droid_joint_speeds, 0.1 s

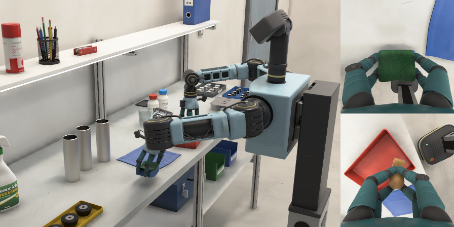R joints 90 55 -96 93 -90 84 67, 510 -282 106, 0 0 -100, -87 50 0, 0, tips 19 -6 130, 19 5 131, -19 4 130, -19 -7 131. L joints 83 42 -97 109 -115 75 -18, 492 131 63, 28 1 -96, 1 -100 0, 63, tips 19 39 131, 19 -41 131, -19 -42 131, -19 42 131. Torso joints 755. Camera -334 1536 839, 44 -84 -32, -89 -46 1

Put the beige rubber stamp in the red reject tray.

[-0.16, -0.02, -0.04, -0.05, -0.09, -0.17, 0.00, 1.00, 0.000, 0.000, 0.000, 0.000, 0.000, 0.000, 0.000, 0.000, 0.000, 0.000, 0.000, 0.000, -0.14, -0.05, -0.07, -0.10, -0.15, -0.13, 0.03, 0.57, 0.000, 0.000, 0.000, 0.000, 0.000, 0.000, 0.000, 0.000, 0.000, 0.000, 0.000, 0.000, 0.000]
